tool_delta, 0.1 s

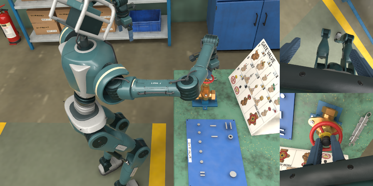R 249 1007 1056, 0 100 0, -43 0 90, 20. L -165 909 1329, 0 100 0, 53 0 -85, 110. Base. Camera 1196, -7 72 69, 100 9 0

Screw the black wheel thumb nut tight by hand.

R500500500500500504493 B500500500
